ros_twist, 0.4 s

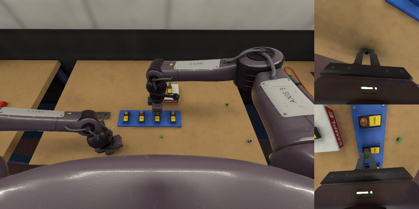R 449 1 80, 0 0 -100, -100 0 0, 13. L 258 219 17, 0 0 -100, 30 -95 0, 20. Base. Head 0 60. Camera 123 2 701, 50 0 -86, 0 -100 0

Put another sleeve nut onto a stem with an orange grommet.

right_twist: {linear: {x: 0.001, y: 0.000, z: -0.023}, angular: {x: 0.00, y: 0.00, z: 0.00}}
right_gripper: {position: 0.000}
left_twist: {linear: {x: 0.000, y: 0.000, z: 0.000}, angular: {x: 0.00, y: 0.00, z: 0.00}}
left_gripper: {position: 0.000}
cmd_vel: {linear: {x: 0.000, y: 0.000}, angular: {z: 0.000}}
head: {pan: 0.00, tilt: 0.00}
